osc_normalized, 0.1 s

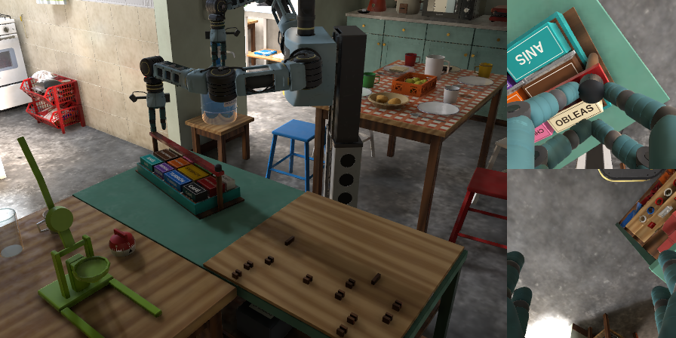R 385 -262 304, 0 0 -100, 0 100 0, 112, tips 19 -66 131, 19 66 131, -19 66 131, -19 -66 131. L 594 114 158, 2 3 -100, 15 -99 -2, 16, tips 19 16 130, 19 -16 131, -19 -5 127, -19 6 127. Base. Camera 250 1709 779, 0 -89 -45, -100 1 -2

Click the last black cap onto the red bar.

[0.000, 0.000, 0.000, 0.000, 0.000, 0.000, -1.00, 0.000, 0.000, 0.000, 0.000, 0.000, 0.000, 0.000, 0.000, 0.000, 0.000, 0.000, 0.000, 0.000, 0.000, -0.012, 0.000, 0.000, 0.000, 0.99, 0.000, 0.000, 0.000, 0.000, 0.000, 0.000, 0.000, 0.000, 0.000, 0.000, 0.000, 0.000, 0.000, 0.000, 0.000]
